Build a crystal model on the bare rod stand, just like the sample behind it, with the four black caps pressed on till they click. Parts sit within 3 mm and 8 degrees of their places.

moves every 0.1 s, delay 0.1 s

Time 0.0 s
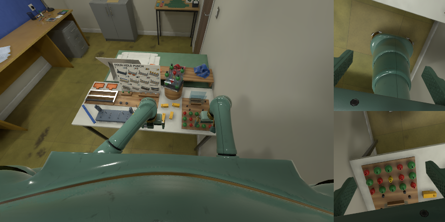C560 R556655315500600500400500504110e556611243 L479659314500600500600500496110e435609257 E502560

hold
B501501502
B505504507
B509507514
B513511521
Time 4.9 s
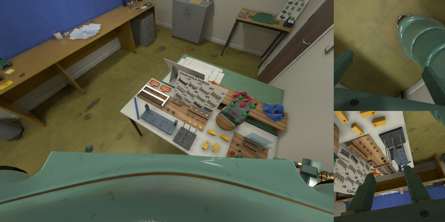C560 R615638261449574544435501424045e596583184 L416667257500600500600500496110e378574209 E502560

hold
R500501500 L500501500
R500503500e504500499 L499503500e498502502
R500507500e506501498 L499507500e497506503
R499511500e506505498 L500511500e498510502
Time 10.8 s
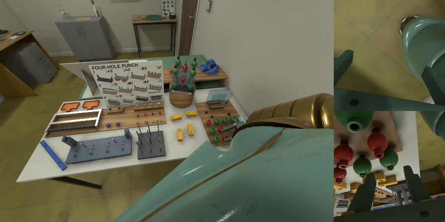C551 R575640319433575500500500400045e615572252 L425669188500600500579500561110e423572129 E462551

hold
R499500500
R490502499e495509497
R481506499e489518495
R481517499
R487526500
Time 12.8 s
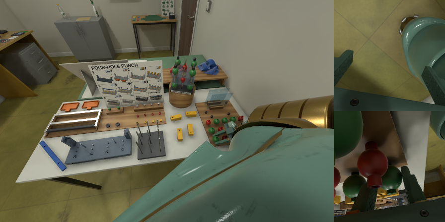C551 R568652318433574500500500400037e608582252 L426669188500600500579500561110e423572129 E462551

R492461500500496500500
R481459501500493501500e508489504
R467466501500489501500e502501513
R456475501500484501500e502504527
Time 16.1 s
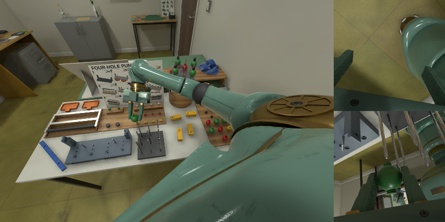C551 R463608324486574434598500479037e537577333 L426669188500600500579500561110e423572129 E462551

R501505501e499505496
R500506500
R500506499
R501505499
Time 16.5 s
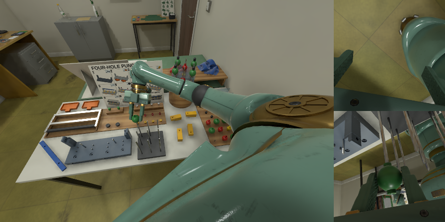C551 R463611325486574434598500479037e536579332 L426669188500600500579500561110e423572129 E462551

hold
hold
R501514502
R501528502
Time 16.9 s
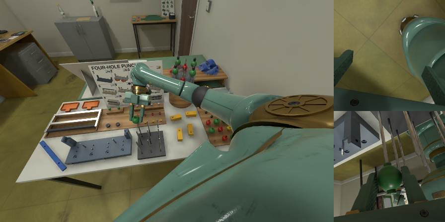C551 R463612324485574434598500479037e537580331 L426669188500600500579500561110e424572129 E462551

R500538501
R500545501
R500547501
R501546501
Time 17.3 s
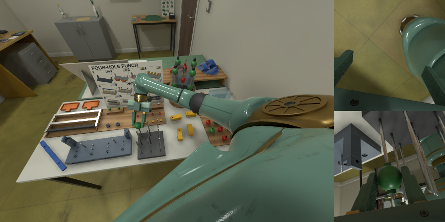C551 R463627324486574434598500479037e534586326 L426669188500600500579500561110e424572129 E462551

R501540501
R501534502
R501525502
R501517501502501500514
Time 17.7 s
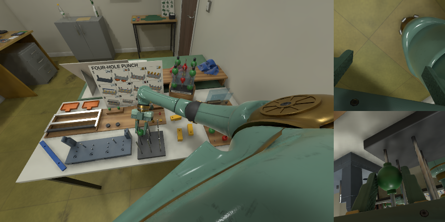C551 R463645324486573434598500479037e529591321 L426669188500600500579500561110e424572129 E462551

R501508501501500500511
R501502501
R499499500501500500500
hold
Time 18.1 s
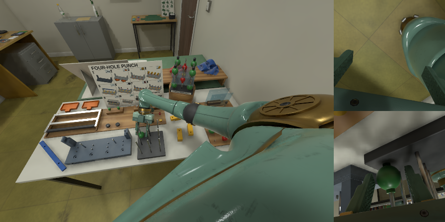C551 R463649325486574434598500479048e528592319 L426669188500600500579500561110e423572129 E462551

hold
hold
R500486500
R500471500
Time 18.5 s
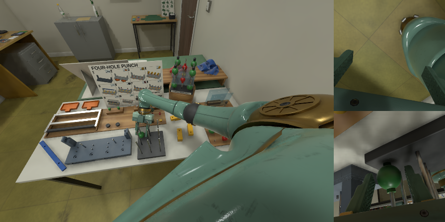C551 R463649325486575435598500479048e528592319 L426669188500600500579500561110e423572129 E462551

R501459500
R500452500
R500448500
R500448499e507483516
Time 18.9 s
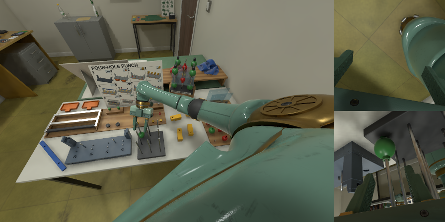C551 R463633325485575436598500478048e534588324 L426669188500600500579500561110e423572129 E462551

R500448499
R500451500
R500462500
R500475500
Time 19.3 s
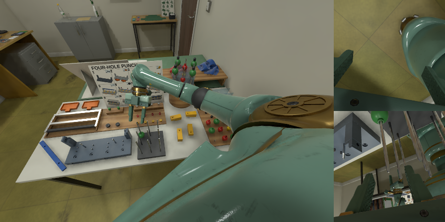C551 R463612325485575436598500478048e537580331 L426669188500600500579500561110e423572129 E462551

R500487500
hold
hold
hold
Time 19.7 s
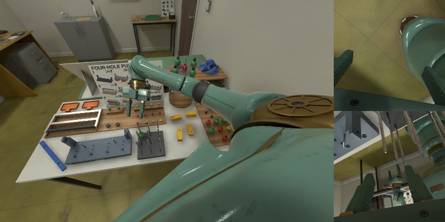C551 R463605325486575435598500478048e537576334 L426669188500600500579500561110e423572129 E462551

B497501495
B488505481
B476511463
B469514451
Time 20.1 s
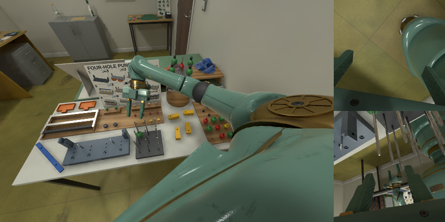C551 R463605324486574435598500479048e535576334 L426669187500600499579500561110e425572128 E462551

B468514449
B473512458
R499501502 B483507474
hold
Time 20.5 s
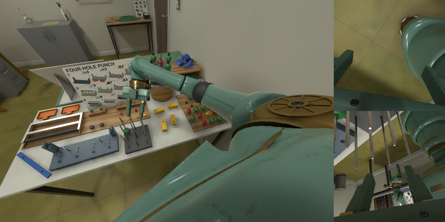C551 R463605325486575435598500478048e535576335 L425669188500600500579500561110e424572129 E462551

hold
hold
hold
hold
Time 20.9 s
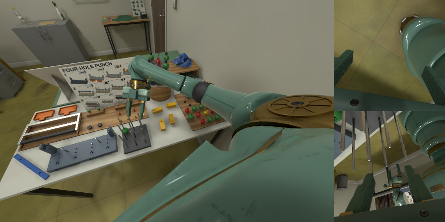C551 R463605324486574435598500479048e537576333 L426669187500600500579500561110e424572128 E462551

R509504502505501499503
R518509506511502498500
R527511508515502497495
R531512509517502496493
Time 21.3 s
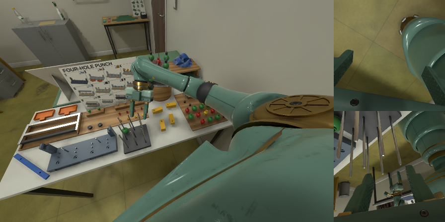C551 R468608326486581444597500477049e541577334 L426669188500600500579500561110e424572129 E462551

R533513509518502495500
R533514510518503495500
R534514510518503495500e529501496
R534513510519502494500e528501495
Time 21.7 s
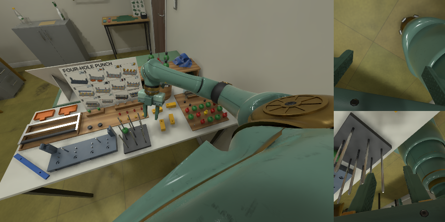C551 R482613330490594468596501473044e555577334 L426669188500600500579500561110e424572129 E462551

R533512510519502494500
R533512510518502494496
R534512510518503494500
R534512510518503494500
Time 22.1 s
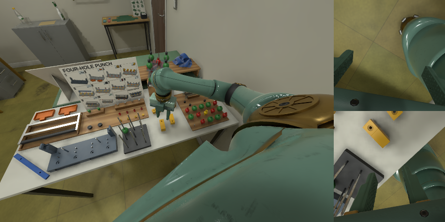C551 R497619335498600495595501470040e567576331 L426669188500600500579500561110e423572129 E462551

R534511511518502493500
R534511510518502493500e522499490
R534511510518503493500
R534510509518503493500
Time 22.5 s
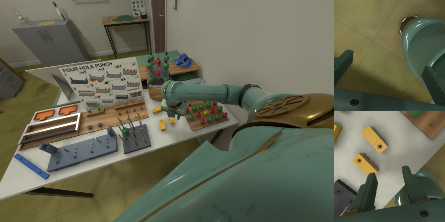C551 R511624339508597522594500466040e578575327 L426669188500600500579500561110e423572129 E462551

R534509509518502493500
R534509509518502493500
R534510509518503493500
R534510509518503492500
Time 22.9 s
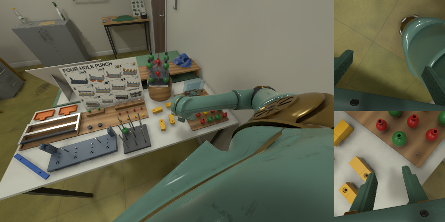C551 R526628343518587546593500463040e587574323 L426669188500600500579500561110e423572129 E462551

R534509509518503492500
R534508509518502492500
R535508509518502492500
R534507508518503492500
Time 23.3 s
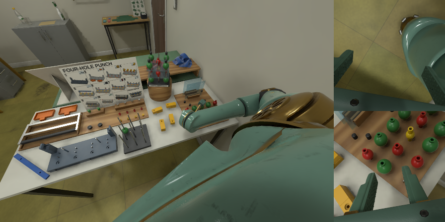C551 R541632347530569566591500459040e592573319 L426669188500600500579500561110e423572129 E462551

R533507507518503492500
R531507506516502492500
R525505505513502493500
R517504503509502495500
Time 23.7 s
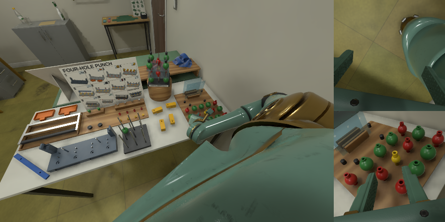C551 R555635350539547580590500456040e596574315 L426669188500600500579500561110e423572129 E462551

R509502501
hold
R500499500500500500500
hold
R500502500
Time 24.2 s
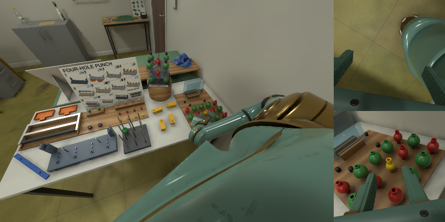C551 R558635350541541582589500455040e596575313 L426669188500600500579500561110e423572129 E462551

R500510501
R500519502
R500527501
R500531501
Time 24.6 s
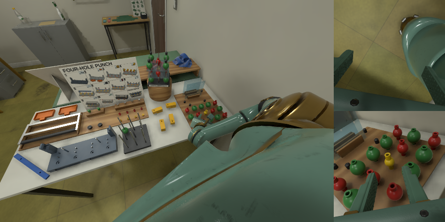C551 R558641351541540582589500455040e595578313 L426669188500600500579500561110e423572129 E462551

R500526500
R500517499
R500509499
hold
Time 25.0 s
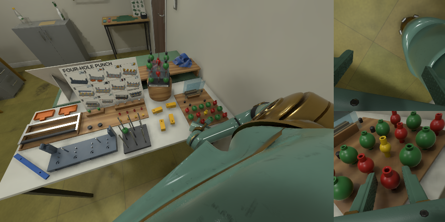C551 R558651351541540582589500455040e591583312 L426669188500600500579500561110e423572129 E462551

R500501500500500500500
R500500500500500500481
hold
hold
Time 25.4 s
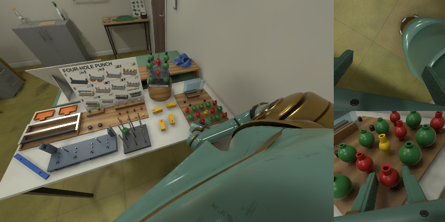C551 R558652351541540582589500455030e591584312 L426669188500600500579500561110e423572129 E462551

hold
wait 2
R500485500
R500469500
R499456500e514478507
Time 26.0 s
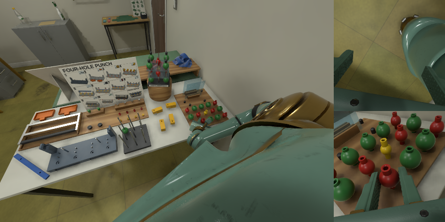C551 R558647351541541582589500455029e592582312 L426669188500600500579500561110e423572129 E462551

R495450499501498500500
R482455497501493499500
R468464494501488499500
R456476492501484500500
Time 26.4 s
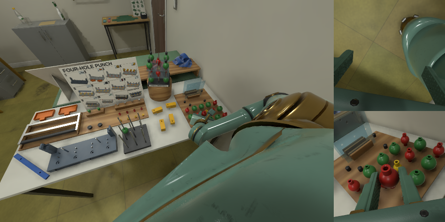C551 R552628350535541584592500462029e597574314 L426669188500600500579500561110e423572129 E462551

R448484490500482500500
R444487489500481500500
R443487489500482500500e475514510
R443487489501483500500e471514511
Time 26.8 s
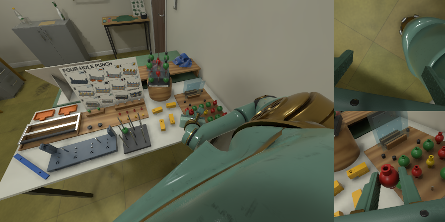C551 R531621346513541590599500486029e591578316 L426669188500600500579500561110e423572129 E462551

R442486488500484500500e468515509
R444486486500485500500e466516507
R444486484500486501500e463516506
R444486483500488501500e460516504
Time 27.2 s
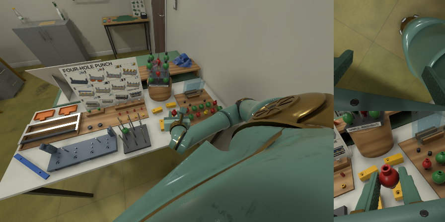C551 R506615341493540591600500508029e578585320 L426669188500600500579500561110e423572129 E462551

R445486483500489500500e457515502
R446487484500490500500e455513500
R447486485500492500500e454511499
R446486485500493500500
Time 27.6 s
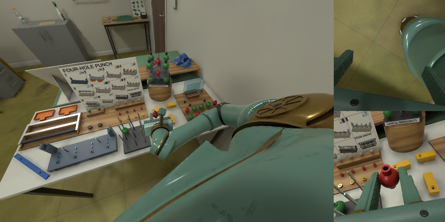C551 R483610334479540589597500523029e559592320 L426669188500600500579500561110e423572129 E462551

R446487485500495500500
R447488485500496501500
R451491486500497501500
R467502491
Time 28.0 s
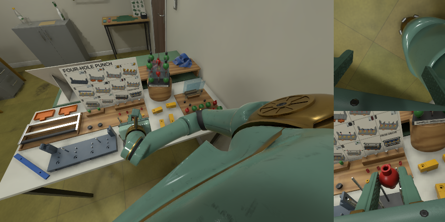C551 R460605328474540588596500529029e538596317 L426669188500600500579500561110e424572129 E462551

R484512496499498500500
R495511498
hold
R500501500500500500500
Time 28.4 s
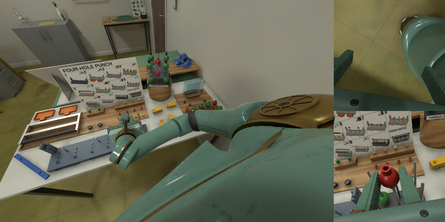C551 R453608326472541587595500531029e530596315 L426669188500600500579500561110e423572129 E462551

hold
hold
R501502500
R501504500
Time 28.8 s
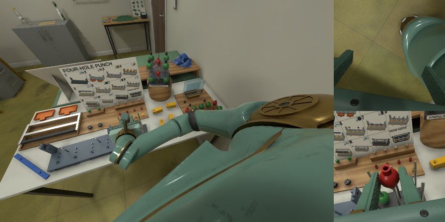C551 R453608326472540587595500531029e530596315 L426669188500600500579500561110e424572129 E462551

R501505500
R500505501
R500506501e499497504
R500505500
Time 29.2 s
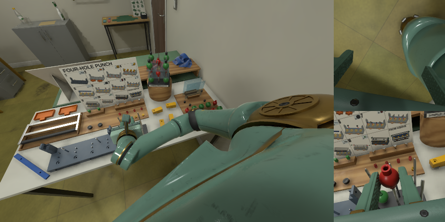C551 R453610327472540587595500530029e530596316 L426669188500600500579500561110e424572129 E462551

hold
hold
R500500500
hold
R501503500
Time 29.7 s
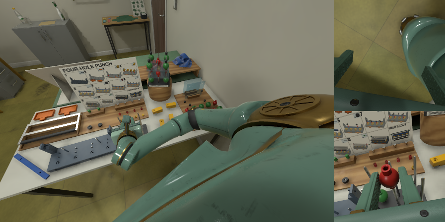C551 R453611326472540587595500531029e530595316 L426669188500600500579500561110e423572129 E462551

R500514499
R500528499
R500538500
R500544500
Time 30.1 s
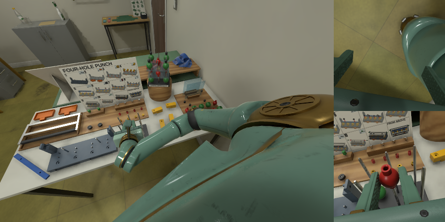C551 R453620326472540587595500530029e530595316 L426669188500600500579500561110e423572129 E462551

R500546499e494501497
R500545499
R500540500
R500534500
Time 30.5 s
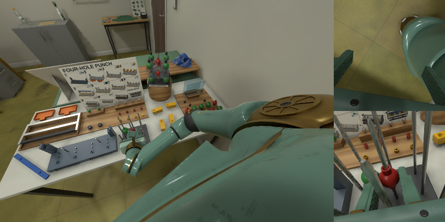C551 R453639326472540587595500530029e528596314 L426669188500600500579500561110e423572129 E462551

R501524500
R501515500499500500515
R501507500
hold
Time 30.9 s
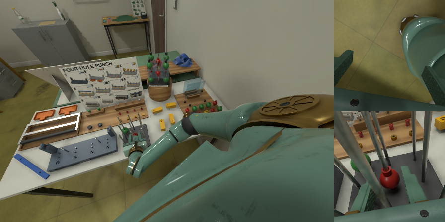C551 R454649327472540587595500530044e526597312 L426669188500600500579500561110e424572129 E462551

hold
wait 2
R500485500
R500468500
R500454500e507493511
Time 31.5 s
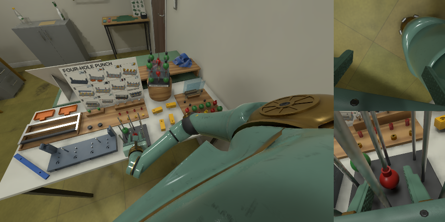C551 R454646326472541587595500530044e527597312 L426669188500600500579500561110e424572129 E462551

R500447500e506493510
R499443500501500500500e504496507
R500443501e503499504
R504443502500501500500e503501500
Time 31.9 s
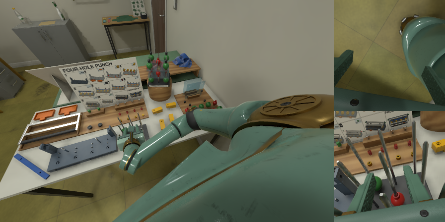C551 R453625326472541587595500531044e530595316 L426669188500600500579500561110e423572129 E462551

R511450504499503500500e505504496
R528472512498507499500
R545496519495510498500
R554508522494512498500
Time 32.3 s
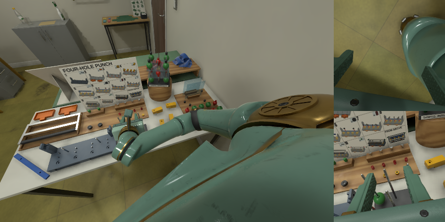C551 R459606329476543587596500527044e534596316 L426669188500600500579500561110e424572129 E462551

R555510522494512499500
R554510522493512499500e544500498
R554510522493512499500e544495500
R554511522493513499500e544492500
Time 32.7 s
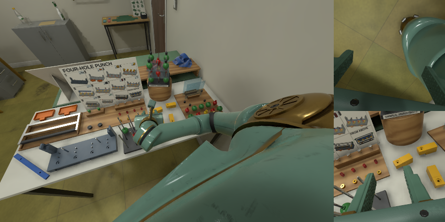C551 R482610338491553584599501511044e553598315 L426669188500600500579500561110e423572129 E462551

R555511521493513499500
R555511521492512500500
R555511522492512500500
R554510522493512500500
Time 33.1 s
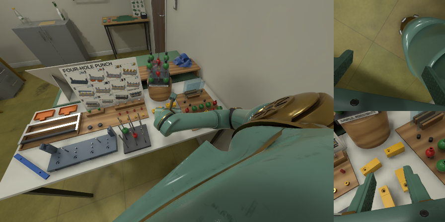C551 R505615347505562578600501493044e572592315 L426669188500600500579500561110e423572129 E462551

R553509521493512501500
R552509520492512501500
R550512519493512501500
R538526515495509501500
